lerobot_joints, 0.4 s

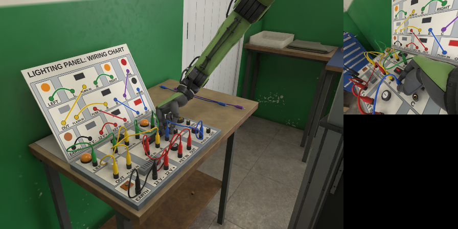R joints -39 44 59 30 115, 208 -491 875, 50 56 -67, 61 -77 -18, 0, tips 11 36 124, 17 57 125, 7 45 63, -10 43 56. Torso joints 919. Camera 705 72 1332, -60 -65 -47, -74 67 1
{"j1.pos": -38.8, "j2.pos": 43.7, "j3.pos": 58.7, "j4.pos": 29.8, "j5.pos": 115.1, "grip.pos": 0, "thumb_x.pos": 11.1, "thumb_y.pos": 36.2, "thumb_z.pos": 123.7, "index_x.pos": 17.2, "index_y.pos": 56.6, "index_z.pos": 125.5, "middle_x.pos": 6.7, "middle_y.pos": 45.1, "middle_z.pos": 62.8, "ring_x.pos": -10.1, "ring_y.pos": 43.0, "ring_z.pos": 55.7, "t1.pos": 918.9}

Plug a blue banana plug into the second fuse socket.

{"j1.pos": -39.0, "j2.pos": 43.8, "j3.pos": 58.9, "j4.pos": 29.8, "j5.pos": 115.2, "grip.pos": 6, "thumb_x.pos": 10.9, "thumb_y.pos": 31.6, "thumb_z.pos": 123.9, "index_x.pos": 16.1, "index_y.pos": 61.5, "index_z.pos": 126.1, "middle_x.pos": 6.6, "middle_y.pos": 45.2, "middle_z.pos": 62.9, "ring_x.pos": -10.1, "ring_y.pos": 43.1, "ring_z.pos": 55.7, "t1.pos": 919.0}
